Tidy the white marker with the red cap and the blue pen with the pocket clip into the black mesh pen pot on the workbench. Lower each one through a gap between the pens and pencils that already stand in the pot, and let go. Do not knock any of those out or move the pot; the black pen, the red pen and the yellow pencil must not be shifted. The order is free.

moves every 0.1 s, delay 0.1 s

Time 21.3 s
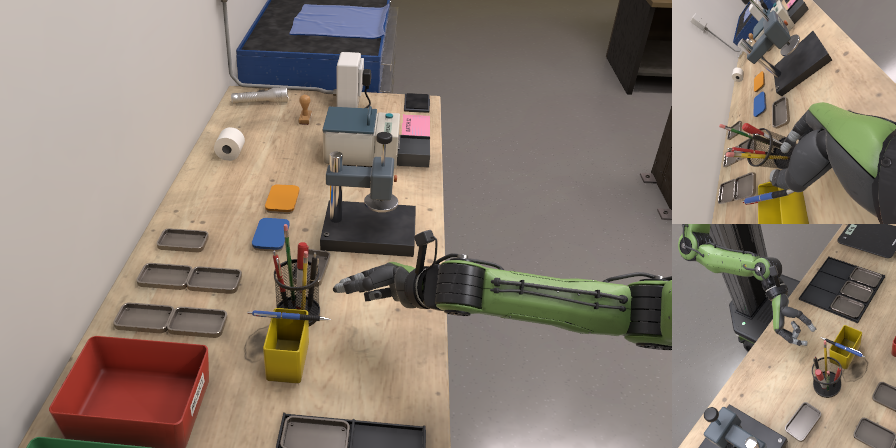C534 R504685469404529507521549585016t515525624i515569625m507543574r490540566e616666433

R498518486493500503500
R494514492495500502500
R493507496
hold
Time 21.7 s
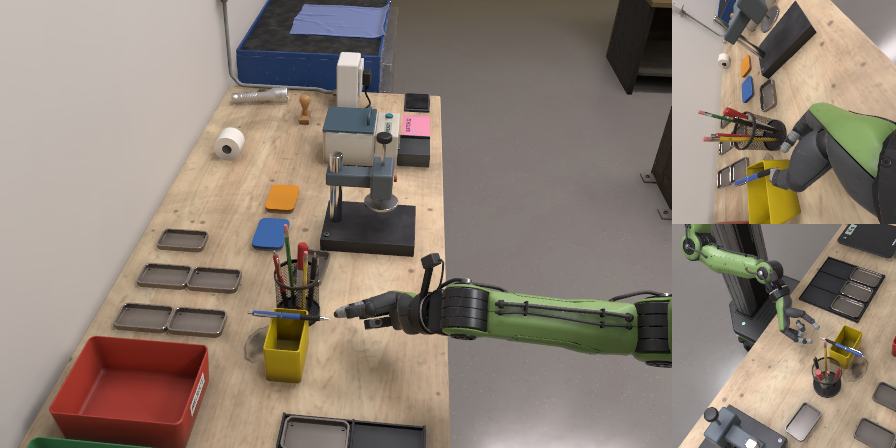C534 R503692463403523504517558579016t515525624i515569625m507543574r490540566e617670429

hold
hold
R494501499
R487503499499501500500
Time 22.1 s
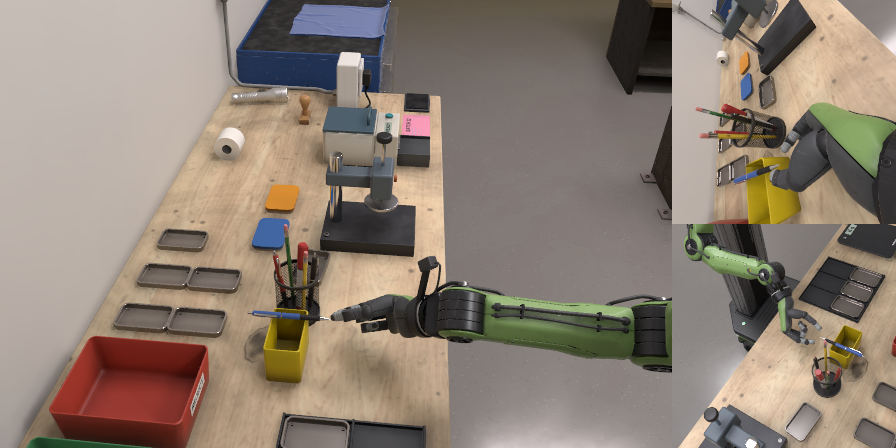C534 R502693463403523504517559579016t515525624i515569625m507543574r490540566e616671428

R485503499498501500500
R486503499
R489502500
R491502500499500500500
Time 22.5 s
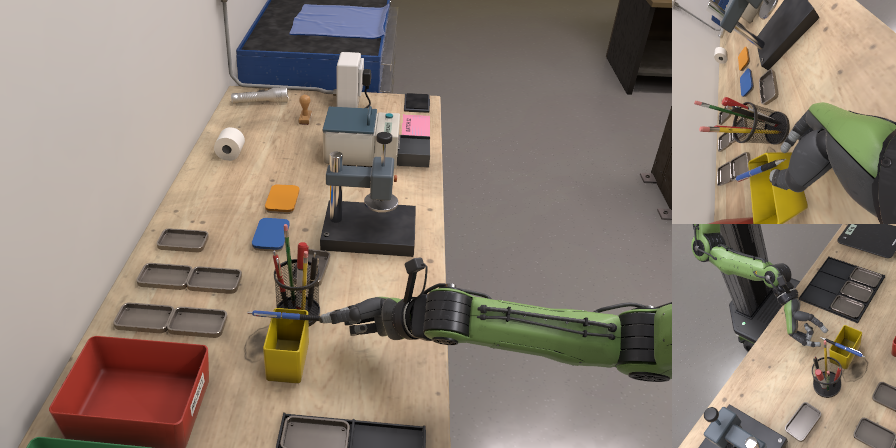C534 R496694463403523504518560578016t515525624i515569625m507543574r490540566e609673424

R493501500
R495501500
hold
hold
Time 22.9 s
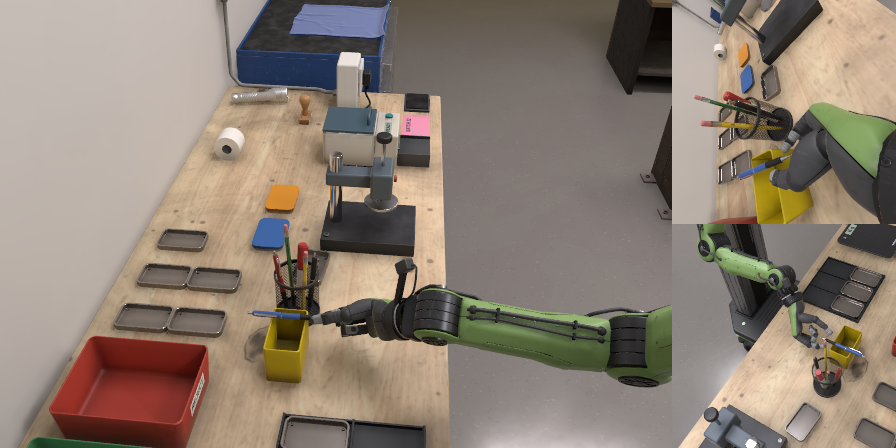C534 R494695463403523504518561577016t515525624i515569625m507543574r490540566e607673423

R500500500
hold
Rt500504500i500496500
R500500500t500505500i500495500
Ri500495500
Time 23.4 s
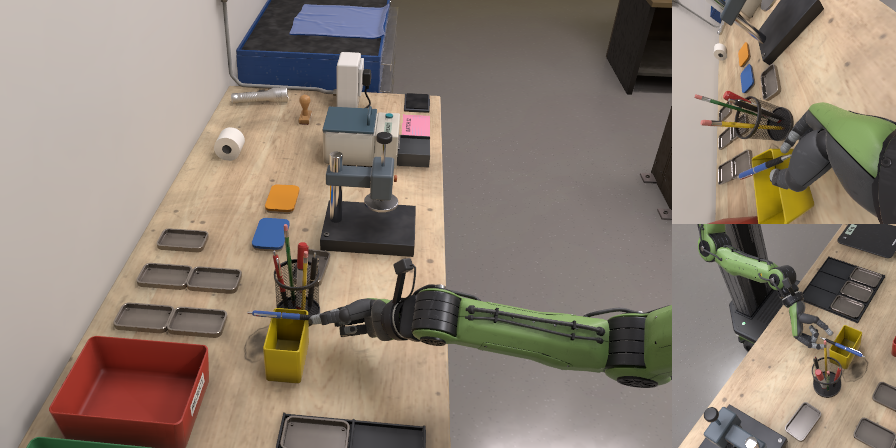C534 R493695463403523504518561577014t516527624i515567626m507543574r490540566e606673423

Rt499504500i500494500
Rt499504500i500494500
Ri501494500
Rt500504500i501494500
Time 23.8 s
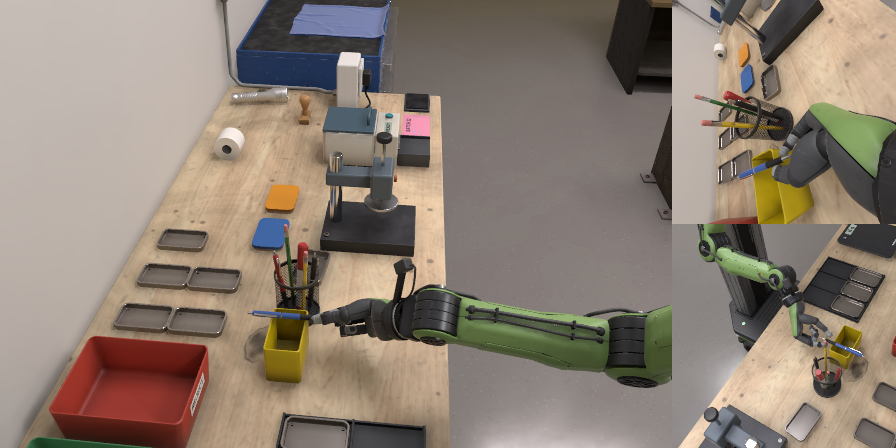C534 R494695463403523504518561577005t515532624i515560626m507543574r490540566e606673423

Rt500504500i501494500
Rt500504500i500494500
Rt500501500
Rt501505498i501494497m500500499
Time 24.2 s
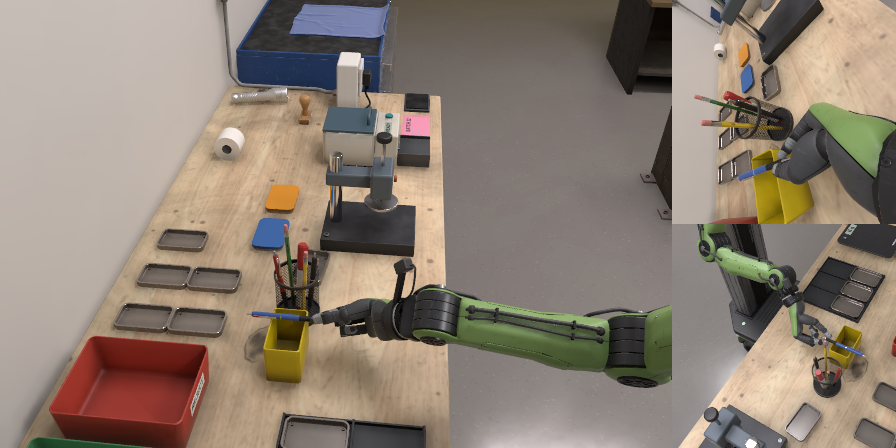C534 R494695463403523504518561577000t515534625i516556627m507543574r490540566e607673423

Rt501510496i502490495m500500497r500500497
R500498500t501514495i502488494
R501491500501500500500m500500497r500500497
R502482499503500500500i502488496m500500497r500500497
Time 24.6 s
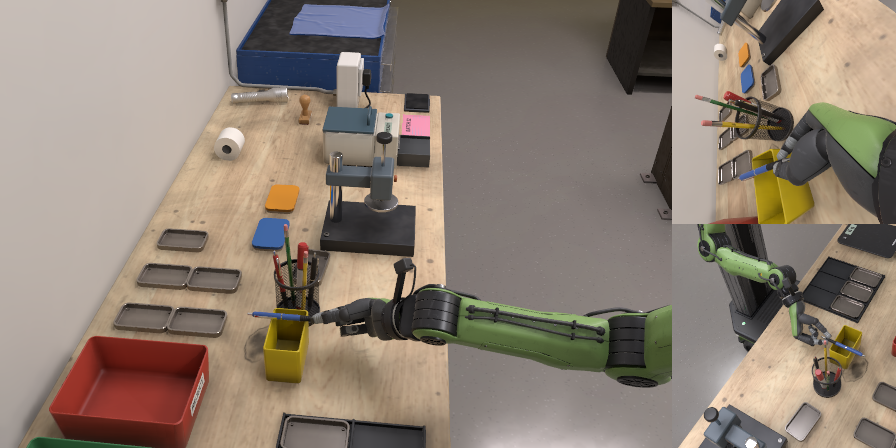C534 R494694463403524504518561577000t515535624i516554625m507543571r490540563e607673423

R502474498504499499500t502512496m500500497r500500497
R501469499507498497500t502510497i502490496m500500497r500500497
R496465499511496493500t502506499i501494498m500500497r500501497
R492464499514494489500t502505499i501496498m500500497
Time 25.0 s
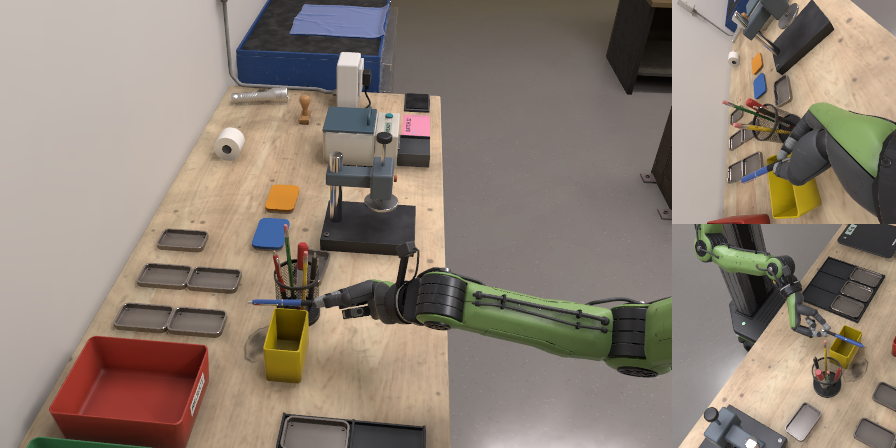C534 R494683462404526504518554582000t515535624i517554625m507543568r490540560e607671426

R488465501517492485500t501505499m500501498r500501499
R486468503519490483500r500501500
R485473504519488481500
R485477506518487480500
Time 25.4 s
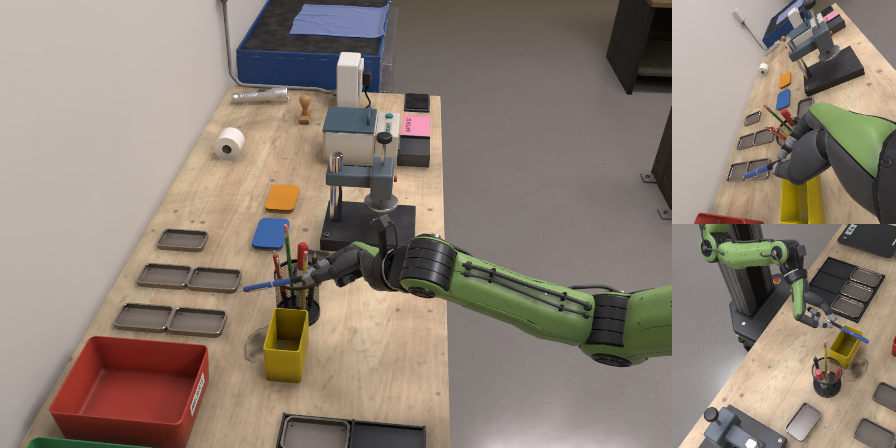C534 R489670463411546501516528595000t515535624i517555625m507544565r490541558e599667428

R485479507518487479500
R486480507517486479500
R487482507516486478500
R488483507515485478500
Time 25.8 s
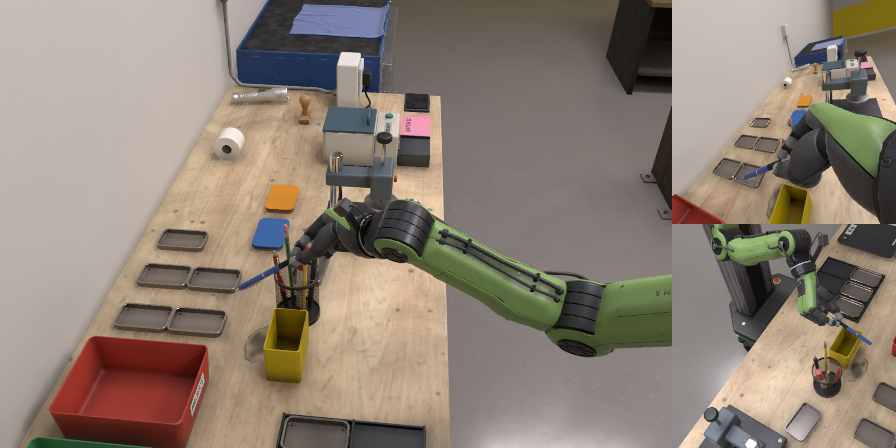C534 R484663466429571500501500600000t515535624i517555625m507544565r490542558e586662428

R488484508514484479500i500495499
R489485508514483479500
R490485508513482479500
R491484508513482479500t501506498i501494498
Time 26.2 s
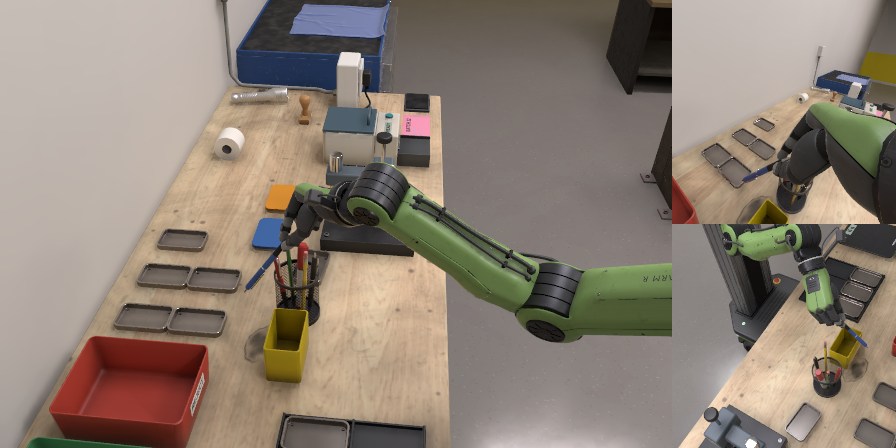C534 R480657469454589503475484595000t515535624i516555626m507544565r490542558e575654427

R492484509512481480500t501507498i501493498
R494484509512480480500t501508497i501492497m500500499r500501499
R494484508511480480500t501509497i502491497m500500498r500501498
R495483508511479481500t501510497i502490496
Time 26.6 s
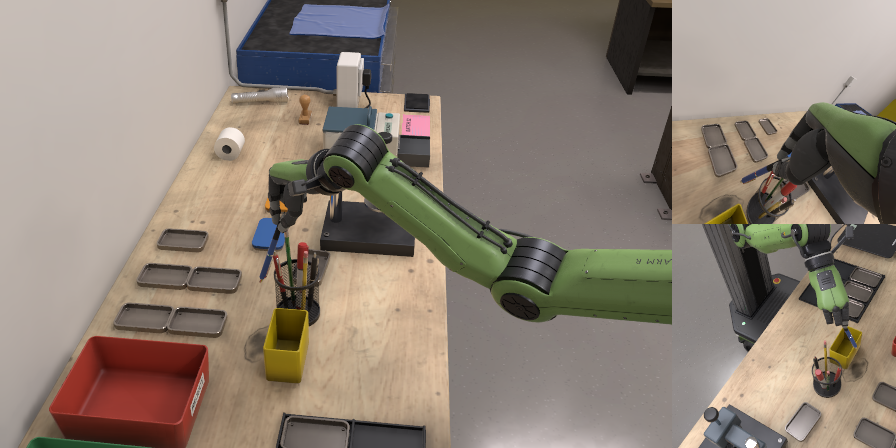C534 R478651473480598510445481581000t515535624i516554626m507544565r490542558e565643426

R495483508511479482500t501512497i502489496
R496483508510479483500t501512496i501488495
R497485507509480485500t502512496m500501499r500501499
R499486507508482487500
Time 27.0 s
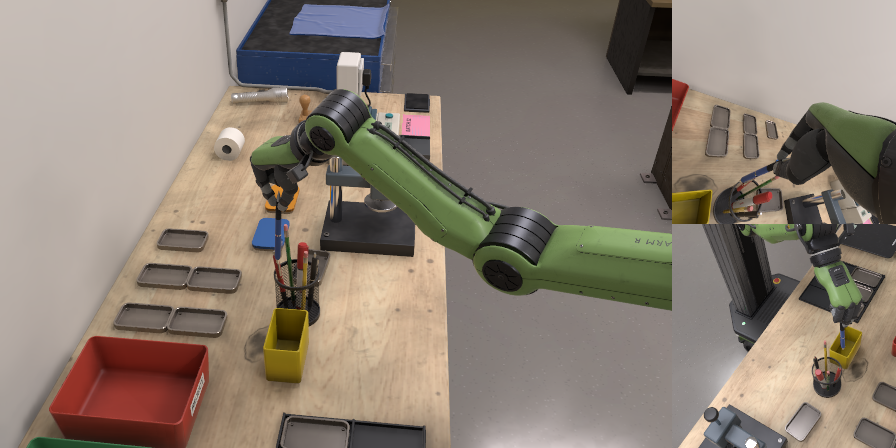C534 R477644477501598521419489558000t515536624i516554625m507544564r490543556e557631425

R500488505507484489500i502489496
R500490504506486490500t502510497i502491497
R500493503505488492500t502509497i502492497
R499495503504490494500t501505499i500495499
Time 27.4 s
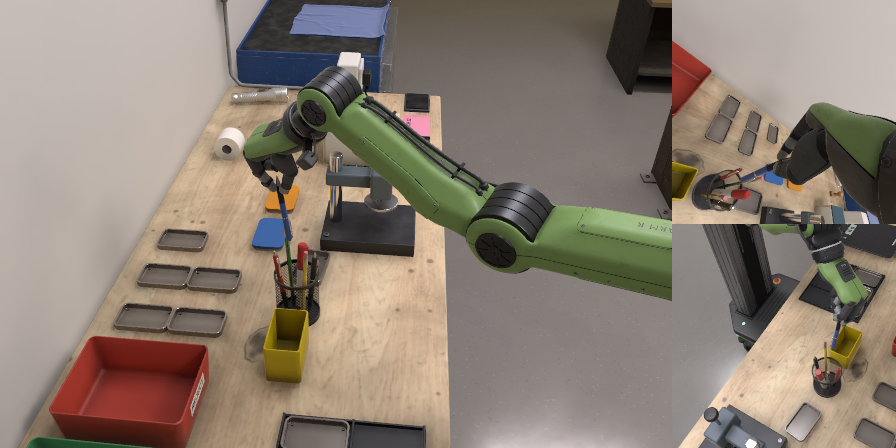C534 R477639480511594532407498537000t515536624i517554625m507545563r490544556e554621425

R499498503503493496500m500499501r500499502
R500501502502496497500i500495498m500499502
R500501501501498498500r500499502
R500501500
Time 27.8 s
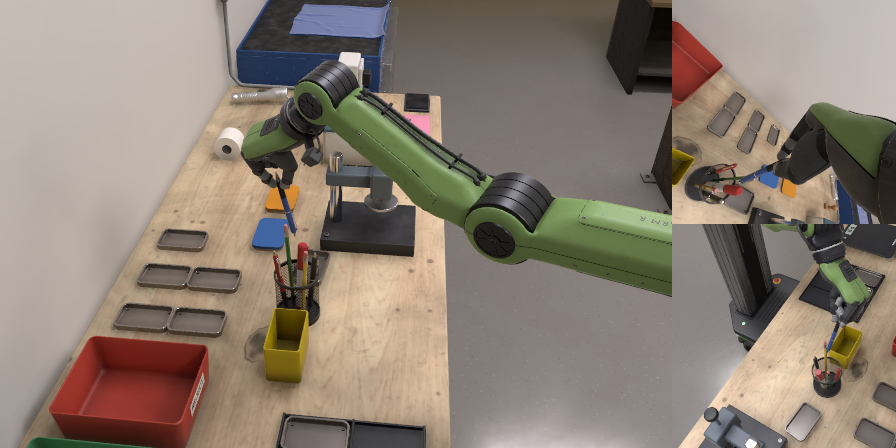C534 R477639481513592536404502529000t515535624i516554626m507545564r490543557e553618425

hold
hold
hold
R500510500
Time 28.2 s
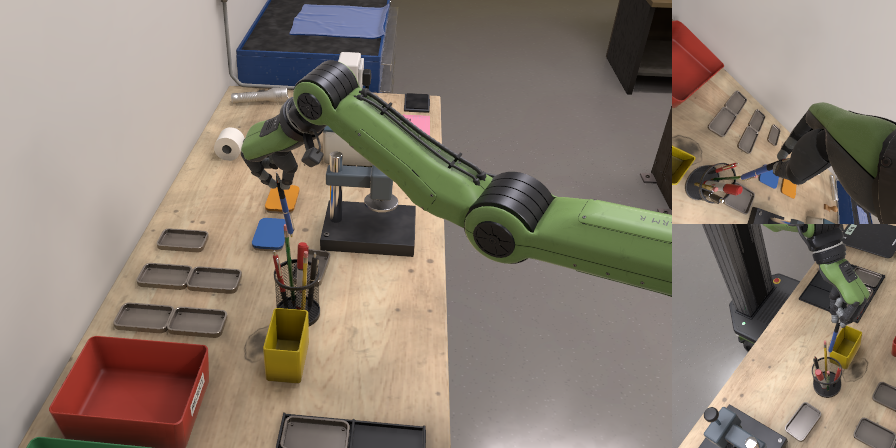C534 R477639481513592536404503528000t515535624i516555625m507545565r490542558e553617425

R499521499501500499500
R498529499501499498500
R497531499501498498500
R498533499501498498500m500500501r500500501
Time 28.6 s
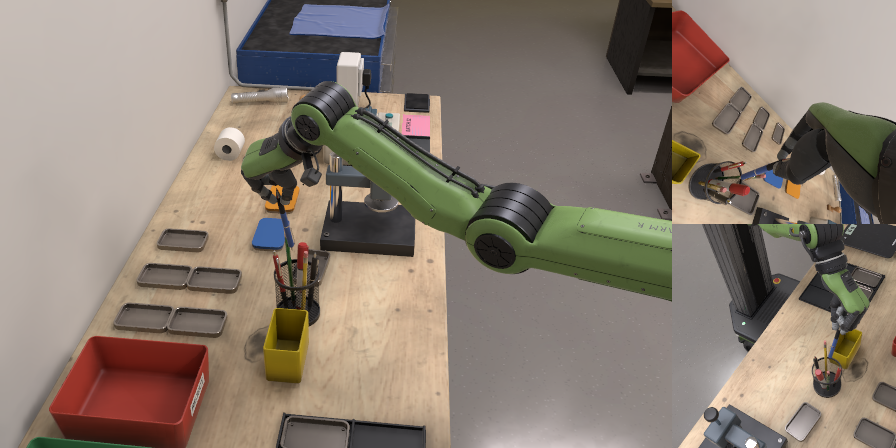C534 R476648481515592537404504528000t515535624i516555625m507545565r490542558e554621425

R499534499501499498500
R499532500
R499531500
R500529500
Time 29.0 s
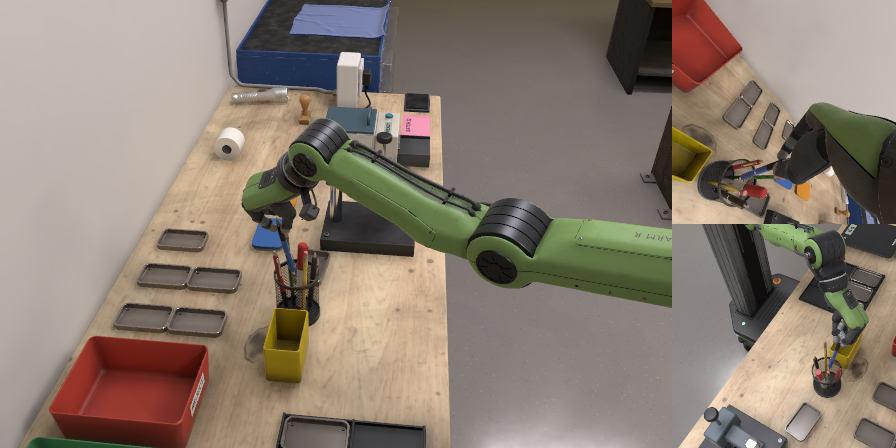C534 R476661481516591538404506527000t515535624i516555625m507545566r490542559e554626424

R500527500
R500524500
R500523500
R500520500
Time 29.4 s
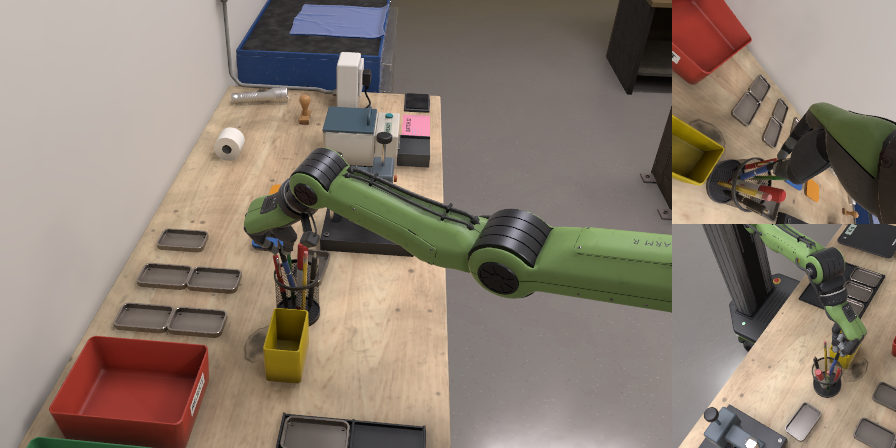C534 R476674481516591538404506527000t515535624i516555625m507545566r490542559e555630423

R500518499
R500515499500499500500
R500513499
R500509500
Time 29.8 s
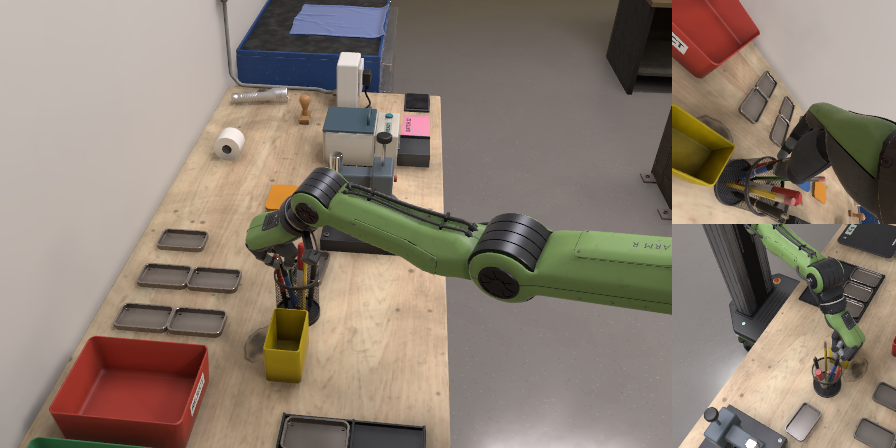C534 R476680481516591538404506526000t515535624i516555625m507545566r490542559e555631422

R500508500
R500505500500499500500
R500504500
hold
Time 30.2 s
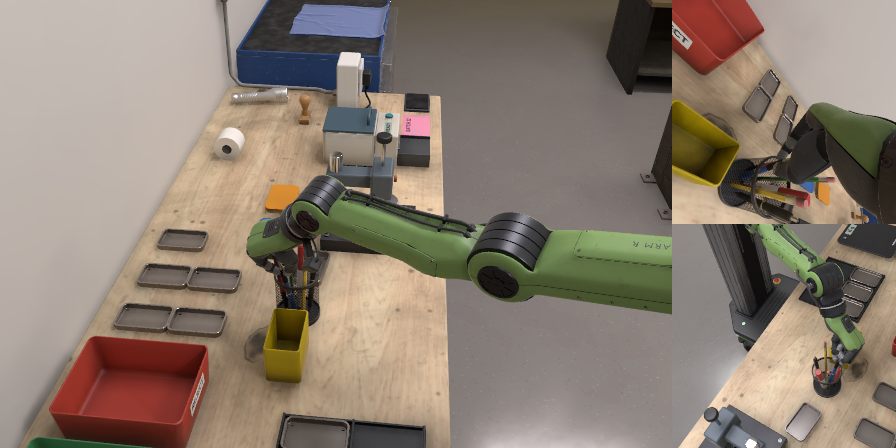C534 R476683481516591539403506525000t515535624i516555625m507545566r490542559e555630422

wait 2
R500500500t501503499i501498499
Rt500501500i500499500
Rt500498500i500501500
Rt500497500i499503500
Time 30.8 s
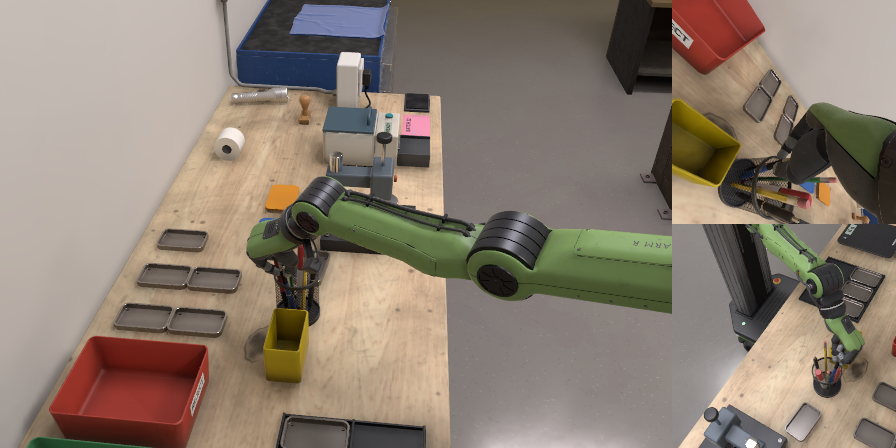C534 R476684481516591539403506525000t515535624i516555626m507545566r490542559e555630422

Rt500496500i499504500
Rt500494500i499508500m500500502r500499502
Rt500496500i499507500m500499505r500498504
Rr500499505
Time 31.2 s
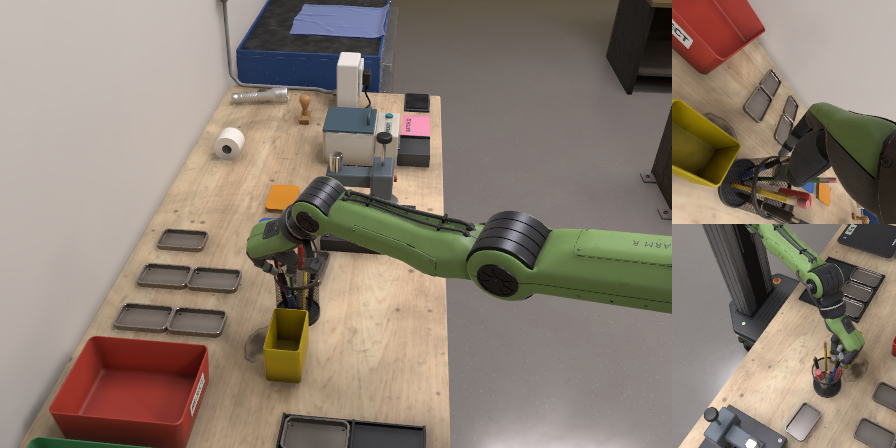C534 R476684481516591539403506525006t515531624i516560626m507545566r490542559e555630422

Rm499499505r500499505
hold
R499496498
R498490496m500500502
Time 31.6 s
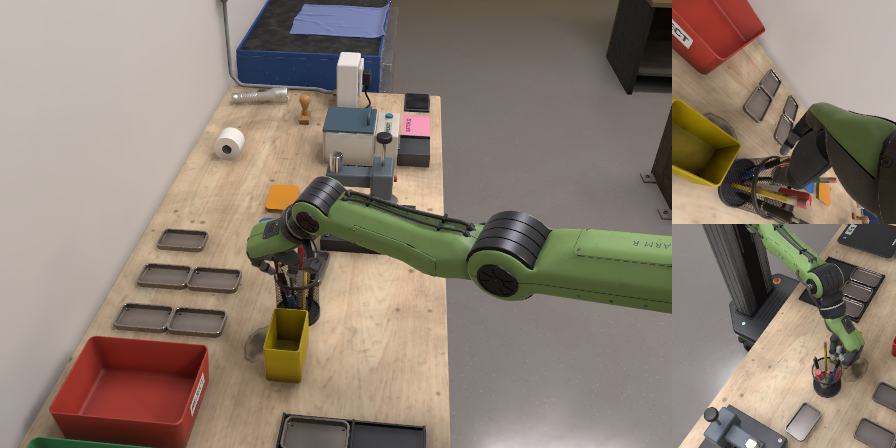C534 R476684481516591539403506525010t515529624i515564625m506543572r490540565e555630422

R497483492
R497477490
R496472488500499500500
R496467486499498499500
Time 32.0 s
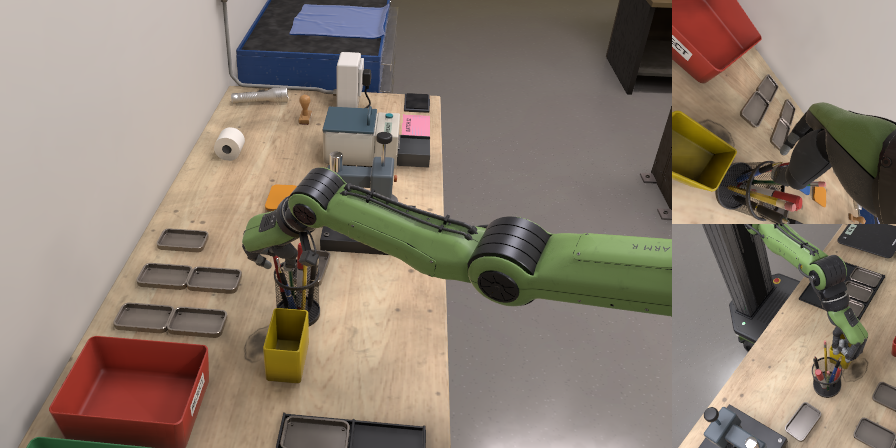C534 R475677479516591539403506525011t515529624i515565626m506543574r490540566e555632421

R495464485499498499500
R494465485499497499500
R494470486499497500500
R495474489499497500500
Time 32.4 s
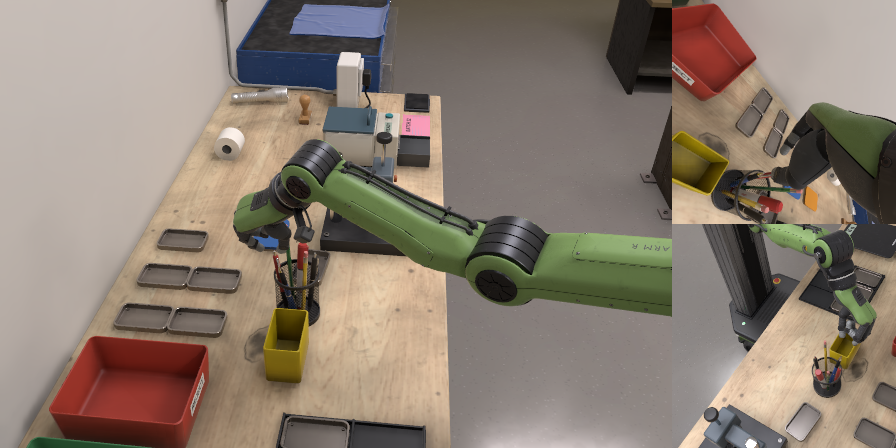C534 R473663473515591538403507522011t515528624i515565626m506543574r490540566e553630420

R497480492
R498485494500498499500
R499491496
hold
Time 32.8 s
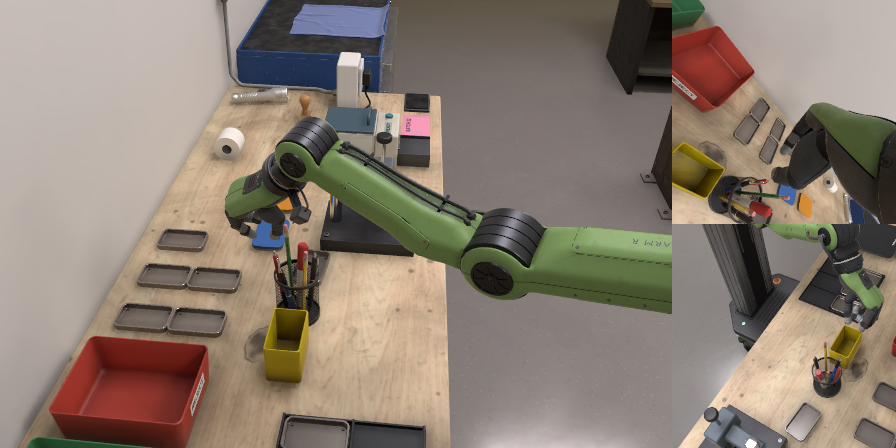C534 R471654469514591538402508518011t515528624i515565626m506543574r490540566e551627419

R500499500500500500500
hold
hold
hold
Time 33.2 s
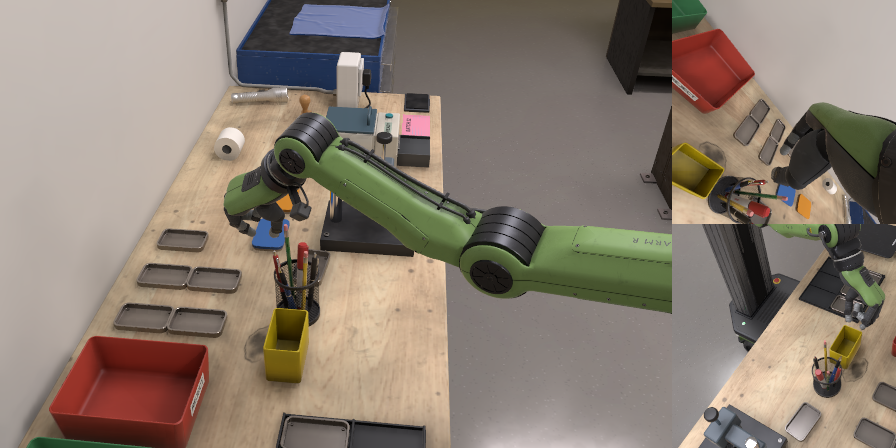C534 R471653469514591538402508518011t515528624i515565626m506543574r490540566e551626419

hold
hold
hold
hold
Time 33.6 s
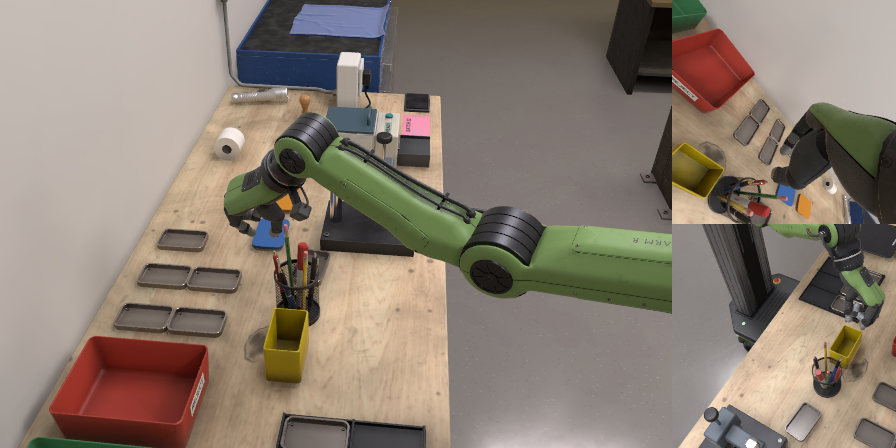C534 R471653469514591538402508518011t515528624i515565626m506543574r490540566e551626419

hold
hold
hold
hold
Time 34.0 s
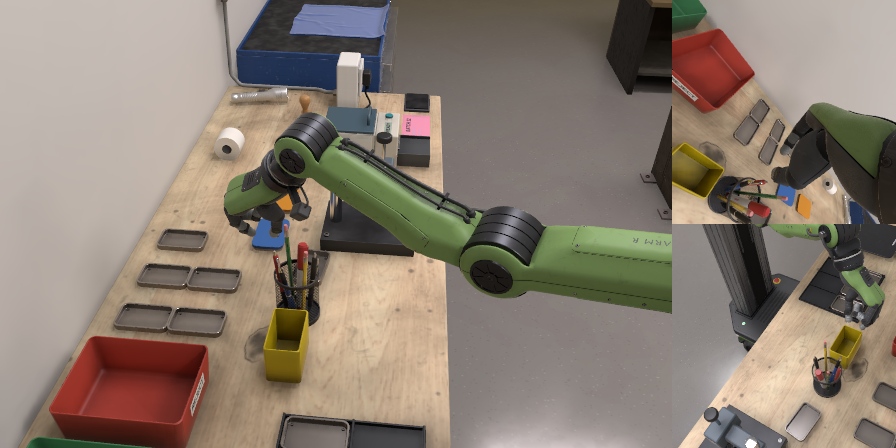C534 R471653469514591538402508518011t515528624i515565626m506543574r490540566e551626419

done
